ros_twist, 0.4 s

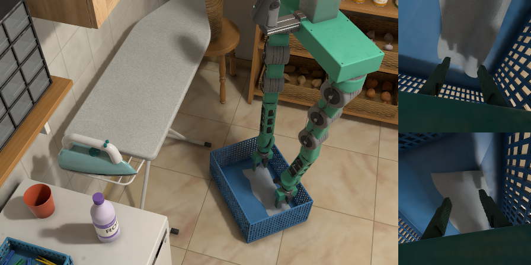R 56 -134 62, 5 0 -100, -100 -1 -5, 60. L 55 132 63, 6 0 -100, -100 -1 -6, 60. Base. Camera 978 1213 2218, -25 -61 -76, -93 38 0

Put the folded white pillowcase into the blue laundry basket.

right_twist: {linear: {x: -0.004, y: 0.009, z: 0.015}, angular: {x: 0.01, y: 0.01, z: 0.00}}
right_gripper: {position: 0.060}
left_twist: {linear: {x: -0.006, y: -0.009, z: 0.013}, angular: {x: 0.00, y: 0.01, z: 0.00}}
left_gripper: {position: 0.060}
cmd_vel: {linear: {x: 0.000, y: 0.000}, angular: {z: 0.000}}
